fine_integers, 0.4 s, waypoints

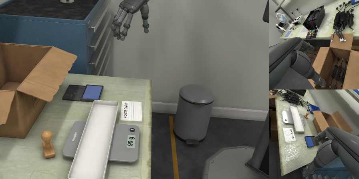R 455 -521 231, 0 0 -100, 100 4 0, 114, tips 18 -13 147, 25 124 148, 5 125 149, -15 125 145, -33 123 122. L 729 265 209, 0 0 -100, -100 0 0, 114, tips 18 13 147, 25 -124 148, 5 -124 149, -15 -125 145, -33 -123 122. Camera 1179 264 594, -60 -63 -50, -75 66 6
45470,-52069,23097,21780,22598,-51,11420,1776,-1267,14698,2509,12407,14843,469,12463,14914,-1494,12507,14473,-3344,12294,12240,72888,26504,20913,22217,-22211,-34,11420,1789,1260,14701,2510,-12409,14842,470,-12450,14910,-1494,-12518,14470,-3344,-12297,12238

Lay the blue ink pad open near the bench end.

56394,-52147,17973,15480,26608,-500,11420,1774,-1263,14699,2510,12406,14843,469,12463,14914,-1494,12507,14473,-3344,12294,12240,72879,26536,20893,22221,-22207,-19,11420,1790,1260,14701,2510,-12409,14842,471,-12450,14910,-1494,-12518,14470,-3344,-12297,12238
